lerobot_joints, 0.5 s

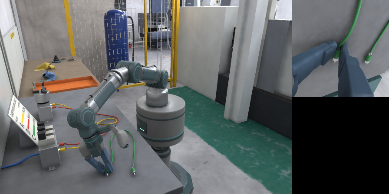R joints -37 63 44 17 81 -32, 559 489 12, -29 15 -94, -86 39 33, 10. Torso joints 99. Base. Camera 768 1195 618, -44 -81 -38, -88 48 -1
{"j1.pos": -37.0, "j2.pos": 63.1, "j3.pos": 44.3, "j4.pos": 17.2, "j5.pos": 81.5, "j6.pos": -32.3, "grip.pos": 12, "t1.pos": 98.6, "forward.pos": 0.0, "left.pos": 0.0, "turn_left.pos": 0.0}

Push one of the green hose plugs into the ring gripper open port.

{"j1.pos": -38.1, "j2.pos": 56.1, "j3.pos": 53.6, "j4.pos": 12.7, "j5.pos": 74.6, "j6.pos": -29.3, "grip.pos": 0, "t1.pos": 98.5, "forward.pos": -0.1, "left.pos": 0.0, "turn_left.pos": 0.0}
